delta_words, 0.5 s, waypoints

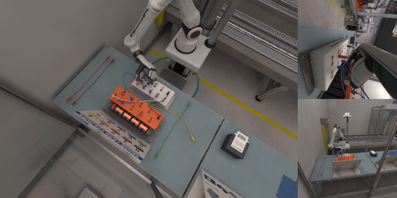R 26 1025 484, -18 52 -84, 97 -5 -23, 13, tips 24 42 154, 25 91 157, 9 62 105, -14 57 94, -30 55 84. Base. Camera 1113, 5 94 35, 100 -5 0

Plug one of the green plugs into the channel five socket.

R left 5 down 7 near 20 tipaway 0 open 1t500500500i499500500m500500500r500500500l500500500
